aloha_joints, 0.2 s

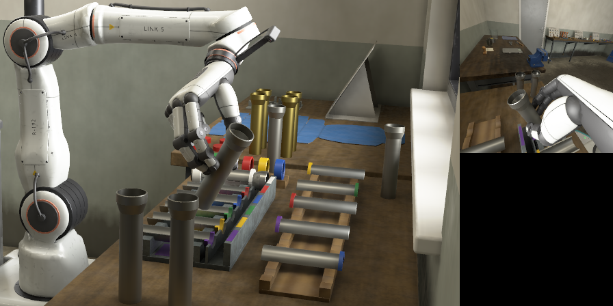R joints -3 -13 102 -87 120 95, 457 -177 176, 36 -31 -88, -60 -80 4, 29, tips 21 39 176, 33 90 178, 9 88 178, -14 60 79, -31 60 72. Torso joints 262. Camera 750 -1450 495, -20 95 -23, 97 22 5
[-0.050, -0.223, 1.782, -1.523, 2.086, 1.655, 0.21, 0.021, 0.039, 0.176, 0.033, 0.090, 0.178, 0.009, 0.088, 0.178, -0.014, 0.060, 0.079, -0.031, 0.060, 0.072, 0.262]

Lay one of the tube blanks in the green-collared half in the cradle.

[-0.073, -0.232, 1.765, -1.505, 2.136, 1.509, 0.10, 0.023, 0.063, 0.169, 0.032, 0.078, 0.174, 0.008, 0.077, 0.173, -0.014, 0.060, 0.079, -0.030, 0.060, 0.072, 0.262]
